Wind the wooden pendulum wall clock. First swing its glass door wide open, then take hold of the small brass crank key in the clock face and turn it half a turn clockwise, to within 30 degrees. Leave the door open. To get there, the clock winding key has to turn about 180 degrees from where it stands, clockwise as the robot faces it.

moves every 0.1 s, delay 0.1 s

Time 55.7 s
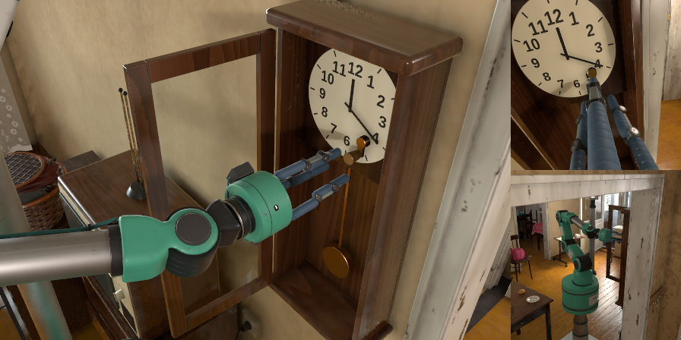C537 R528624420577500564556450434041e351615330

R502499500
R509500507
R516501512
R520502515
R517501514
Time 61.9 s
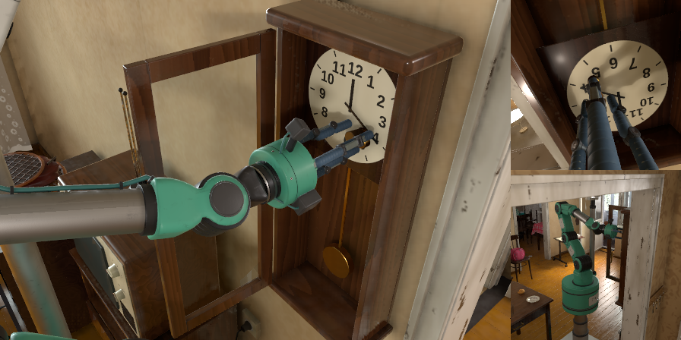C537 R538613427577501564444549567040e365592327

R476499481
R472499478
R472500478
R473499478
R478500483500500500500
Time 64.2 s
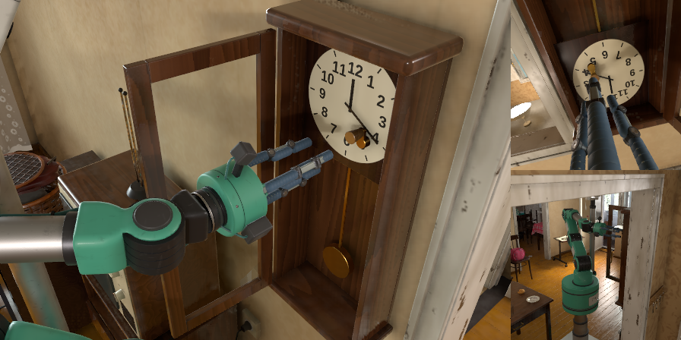C537 R519613412577500564444549567040e335613346

done
